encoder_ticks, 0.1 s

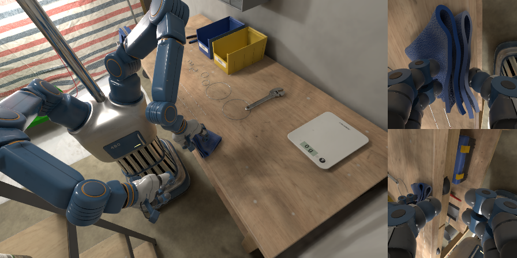R joints -7 62 19 60 4 58 98, 581 116 104, -8 64 -76, 9 -76 -65, 25, tips 0 -25 116, 15 23 117, -15 23 118. L joints 36 37 43 115 102 -71 -43, 443 289 48, 4 39 -92, -9 -92 -39, 27, tips 0 26 116, 16 -23 118, -15 -24 118. Torso joints 161. Camera 825 170 642, -58 18 -80, 47 87 -14
1972,2758,2268,2733,2096,2705,3158,25,0,-25,116,15,23,117,-15,23,118,2461,2472,2539,3352,3212,1244,1560,27,0,26,116,16,-23,118,-15,-24,118,161

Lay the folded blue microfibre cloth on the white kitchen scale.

1973,2758,2268,2733,2096,2705,3158,26,0,-25,116,15,24,118,-15,23,118,2469,2470,2546,3350,3224,1254,1550,17,0,21,116,16,-16,117,-15,-18,117,161
